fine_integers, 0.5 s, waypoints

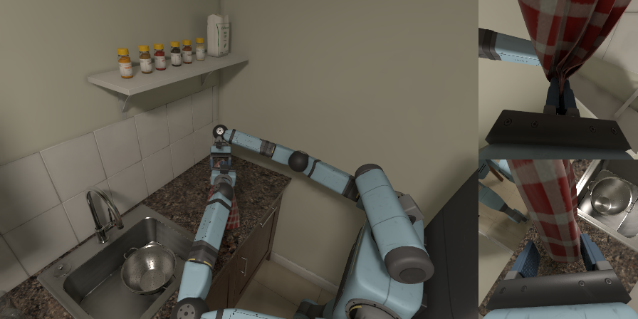R 776 -159 1220, -37 52 -77, 75 65 7, 70. L 697 -69 1315, 58 -82 0, 81 57 9, 4. Camera 200 655 1921, 42 -72 -54, -84 -53 6
77624,-15936,122009,-10143,-22926,-4530,7021,69652,-6889,131469,8079,13993,-6740,439

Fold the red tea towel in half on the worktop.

77672,-15277,121401,-9493,-23465,-2237,7021,69638,-6897,131486,8076,13984,-6759,0
